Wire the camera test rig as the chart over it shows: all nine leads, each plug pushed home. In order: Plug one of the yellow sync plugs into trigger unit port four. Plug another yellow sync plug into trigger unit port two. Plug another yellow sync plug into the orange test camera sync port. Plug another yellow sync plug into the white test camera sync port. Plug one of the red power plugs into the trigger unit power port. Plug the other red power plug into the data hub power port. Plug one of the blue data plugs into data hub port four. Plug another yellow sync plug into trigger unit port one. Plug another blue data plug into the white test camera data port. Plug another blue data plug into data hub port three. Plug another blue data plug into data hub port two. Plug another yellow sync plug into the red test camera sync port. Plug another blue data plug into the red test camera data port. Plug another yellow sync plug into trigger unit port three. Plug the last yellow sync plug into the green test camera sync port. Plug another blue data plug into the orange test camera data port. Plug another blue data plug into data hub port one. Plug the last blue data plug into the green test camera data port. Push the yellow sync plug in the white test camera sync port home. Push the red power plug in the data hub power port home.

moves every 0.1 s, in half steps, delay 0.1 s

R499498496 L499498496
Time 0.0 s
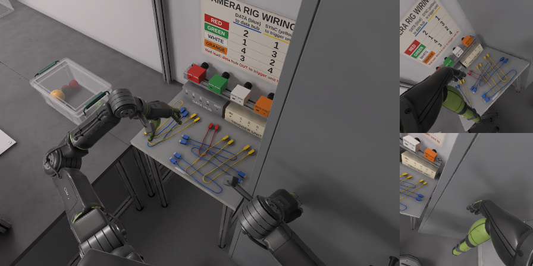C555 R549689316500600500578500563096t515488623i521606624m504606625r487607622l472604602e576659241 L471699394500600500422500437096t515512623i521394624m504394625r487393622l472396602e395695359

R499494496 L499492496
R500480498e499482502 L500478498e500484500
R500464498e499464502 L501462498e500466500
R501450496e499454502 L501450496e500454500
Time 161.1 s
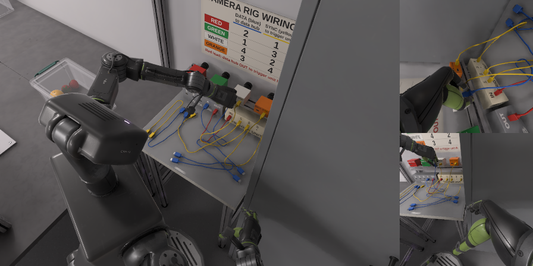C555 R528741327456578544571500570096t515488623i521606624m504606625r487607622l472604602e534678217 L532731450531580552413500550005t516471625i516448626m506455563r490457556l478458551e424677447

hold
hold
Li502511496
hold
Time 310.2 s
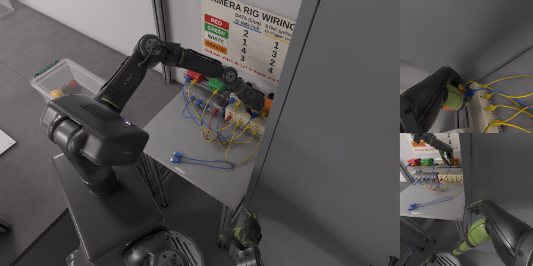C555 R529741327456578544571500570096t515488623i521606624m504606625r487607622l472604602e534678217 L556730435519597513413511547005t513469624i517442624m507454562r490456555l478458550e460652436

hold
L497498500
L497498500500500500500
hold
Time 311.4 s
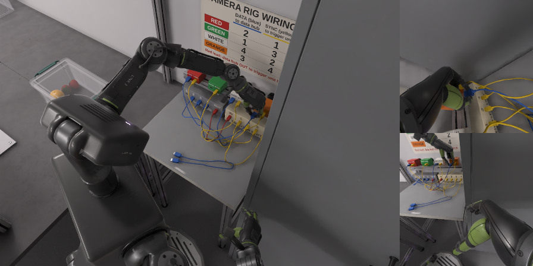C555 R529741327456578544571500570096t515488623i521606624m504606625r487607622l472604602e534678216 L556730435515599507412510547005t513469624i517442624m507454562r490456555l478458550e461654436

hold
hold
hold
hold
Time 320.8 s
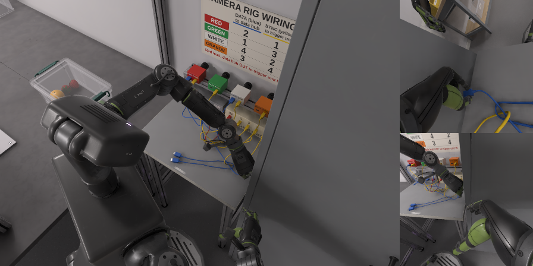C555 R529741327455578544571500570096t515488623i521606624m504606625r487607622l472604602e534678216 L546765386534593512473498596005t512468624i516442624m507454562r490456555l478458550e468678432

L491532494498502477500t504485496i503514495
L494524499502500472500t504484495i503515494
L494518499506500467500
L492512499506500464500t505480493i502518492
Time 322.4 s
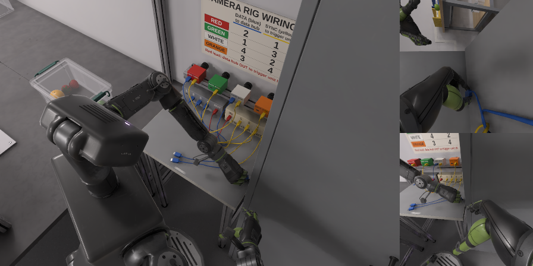C555 R529741327456578544571500570096t515488623i521606624m504606625r487607622l472604602e534678217 L546772384571569512479505598005t509469624i516443624m507454562r490456555l478458550e461689434

L498502504501518502500
L496502505501528502500
L495500506501532502500e553460468
L495500506501530502500t505497500i499497501m500502512r500503510l501503509e533484477
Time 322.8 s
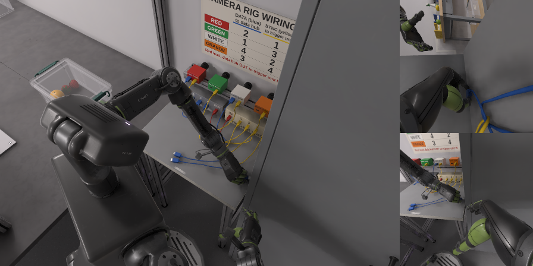C555 R529741327456578544571500570096t515488623i521606624m504606625r487607622l472604602e534678217 L546772384573569502493505600008t510471623i516440623m507454562r490456555l478458550e471678430

L495500506501522502500t505493500i500502500m500502510r500503508l501503507e517494486
Lt505488498i501507498m500501504r500501504l500501503e507496493
L497500502501502502500i502509498m500500497r500500497l500500498
Lt502496499i501504499
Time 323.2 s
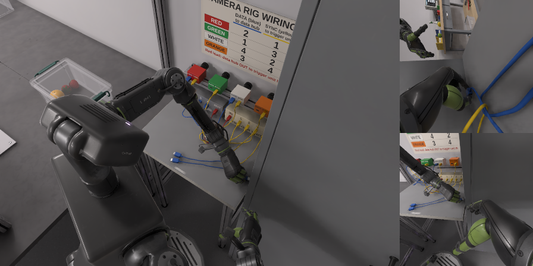C555 R529741327456578544571500570096t515488623i521606624m504606625r487607622l472604602e534678217 L545772385572569491509504600004t513467623i516439624m507456570r490459562l478460556e475676427

Lt501498500i500502500m500500497r500500497l501499498
Lt501499500i500501500r500499498
Lt502489497i502510497r500499499l500499499
Lt504477491i504521491
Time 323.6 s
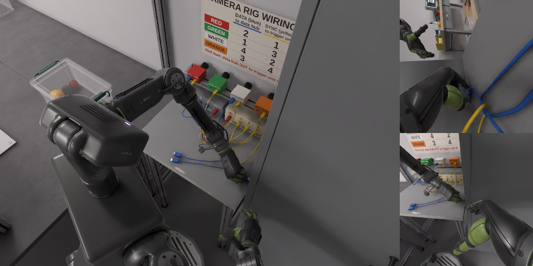C555 R529741327456578544571500570096t515488623i521606624m504606625r487607622l472604602e534678217 L545772385572569491509504600005t513468624i516439624m507456566r490459559l479459553e475676427

Lt505469486i506529485m500499499r500499499l500500499
Lm500499498r500499498
Li505530485l500499498
Lt505471487i506530485m500499498r500499498
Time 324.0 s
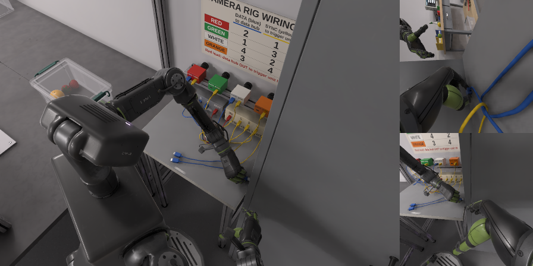C555 R529741327456578544571500570096t515488623i521606624m504606625r487607622l472604602e534678217 L545772384572569491509504599003t513465623i516440624m507455565r490458558l478459552e475676427

hold
hold
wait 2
L498496504
L498490504503500500500e495498506
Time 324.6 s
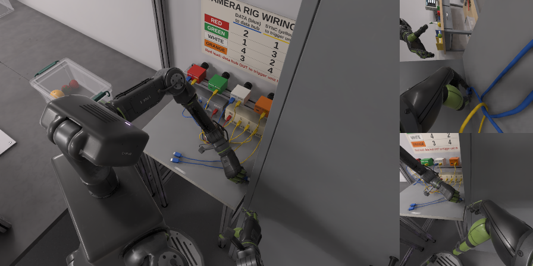C555 R529741327456578544571500570096t515488623i521606624m504606625r487607622l472604602e534678217 L545772384572569490509504599003t513465623i516440624m507455563r490457556l478458551e475676427

L498480504504498499500t504474489i505527487m500500499e483488514
L496470505506494501500t503481493i503520492r499500499l500500499e481488518
L500464507507488500500t503489497i502513496e468484525
L502468510509482499500
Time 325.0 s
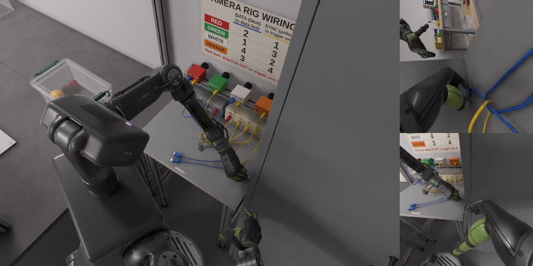C555 R529741327455578544571500570096t515488623i521606624m504606625r487607622l472604602e534678217 L545768385571570494507501600003t513466623i516440624m507455563r490457556l478458551e472674430

L502472510506482498500
L500482507504486499500t502487496
L499488506
hold
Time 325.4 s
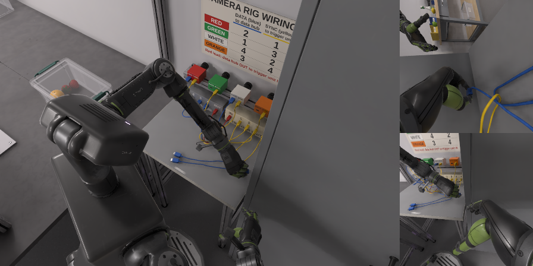C555 R529741327456578544571500570096t515488623i521606624m504606625r487607622l472604602e534677217 L546763388572569505496497600005t514467624i516441625m507455562r489457555l478458550e465674435

L498498501
hold
hold
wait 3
L498488504500494500500
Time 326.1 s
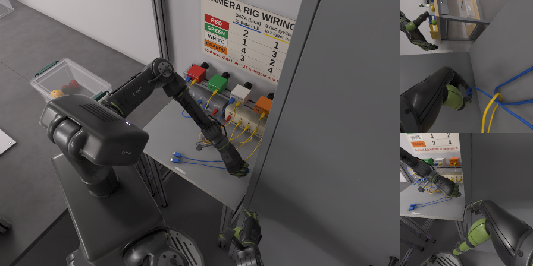C555 R529741327456578544571500570096t515488623i521606624m504606625r487607622l472604602e534677217 L546762388572569507494496600005t513467624i516441625m507455562r489457555l478458550e465673435

L500476510498486501500
L501462519498478501500
L504450527498470501500
L506444530498468501500
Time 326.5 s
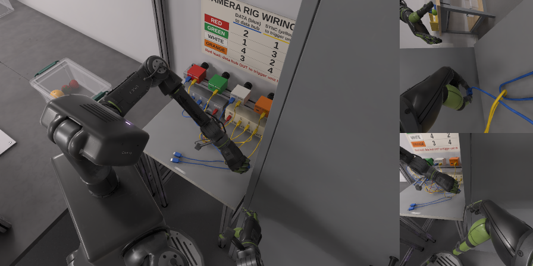C555 R529741327455578544571500570096t515488623i521606624m504606625r487607622l472604602e534677217 L546758390570570514484497599005t513467624i516441625m507455562r489457555l478458550e460674437

L506444533497466502500
L505446538495466503500
L504452544494466502500
L504456544493466500500
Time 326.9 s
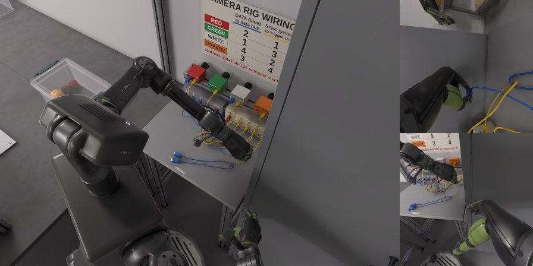C555 R528741327456578544571500570096t515488623i521606624m504606625r487607622l472604602e534677217 L548746398563572529460498592005t513467624i516441625m507455562r489457555l478458550e450678442

L504460544491466501500
L505462545491468501500
L505464545491468501500
L504468548490470502500
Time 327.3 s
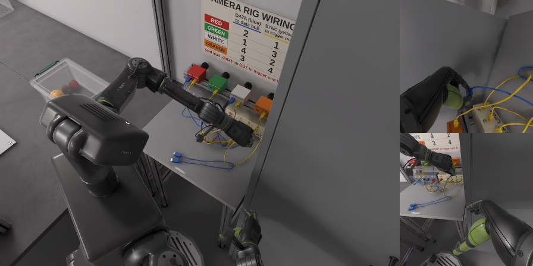C555 R529741327456578544571500570096t515488623i521606624m504606625r487607622l472604602e534677217 L549737410552575540436504577005t513467624i516441625m507455562r489457555l478458550e445681443

L505472553488474504500
L507474556488476504500
L507478556488478504500
L508484553490482502500
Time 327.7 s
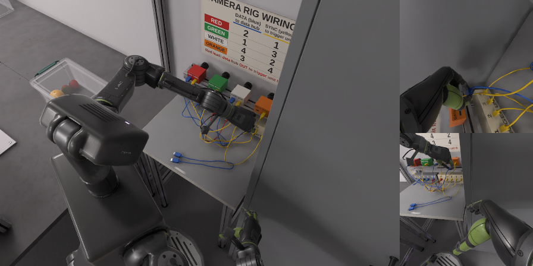C555 R529741327456578544571500570096t515488623i521606624m504606625r487607622l472604602e534677217 L550732422542581542422508562005t513467624i516441625m507455562r489457555l478458550e443678444

L512488548491488501500
L513494540494492502500
L515498531
L512500521498498501500
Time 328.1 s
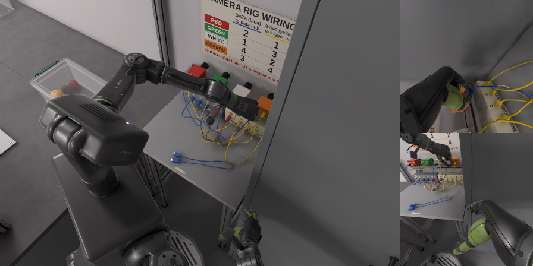C555 R529741327456578544571500570096t515488623i521606624m504606625r487607622l472604602e534677217 L553730432537584540417510554005t513467624i516441625m507455562r489457555l478458550e444676444

L508500514t501486496i502513495
hold
hold
hold
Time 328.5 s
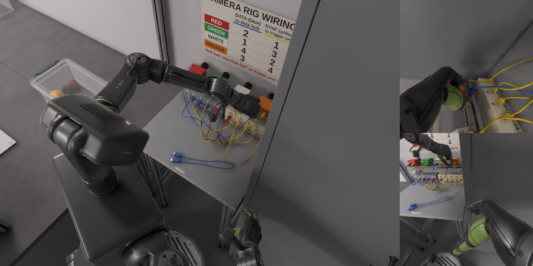C555 R529741327456578544571500570096t515488623i521606624m504606625r487607622l472604602e534677217 L555731434536584540416510554004t513467624i517441624m507455562r489457555l478458550e445676443

hold
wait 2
L501498502503492498500
L504498502508484494500
L504496499510482493500
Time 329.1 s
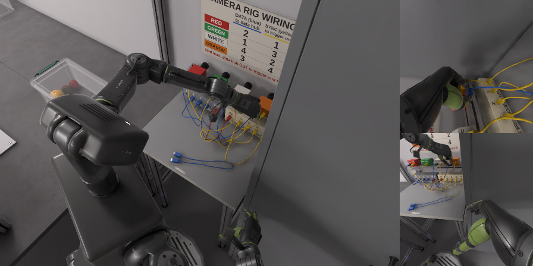C555 R529741327456578544571500570096t515488623i521606624m504606625r487607622l472604602e534677217 L555731435536584542415510552004t512467624i517441624m507455562r489457555l478458550e445676443

L504494499510484493500
L501494502507490495500
L500496500503496498500
Lt503486495
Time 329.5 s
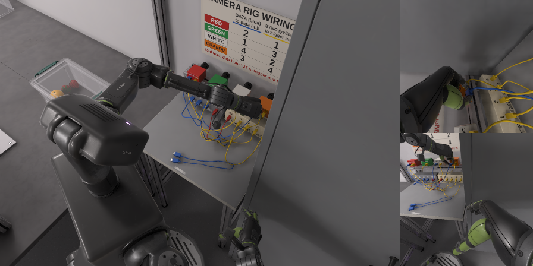C555 R529741327456578544571500570096t515488623i521606624m504606625r487607622l472604602e534677217 L556730435534579551410511543004t512467624i517441624m507455562r489457555l478458550e446680442

L497498500
hold
hold
hold
